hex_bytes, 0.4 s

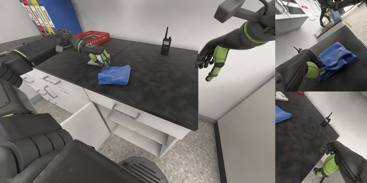R 235 180 283, -1 100 1, 5 -1 100, 62, tips 15 8 124, 21 85 126, 4 85 125, -13 86 122, -27 88 109. L -183 273 481, 40 91 -2, -91 40 4, 0, tips 15 -36 125, 21 -51 126, 4 -50 125, -13 -47 122, -28 -48 109. Camera 1194, 0 71 70, 100 0 0

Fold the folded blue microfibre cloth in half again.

8008008008008008005A48008008008008008008008008008008008008008008007D575978A800800800FFF800800800800800800800800800800800800800800800
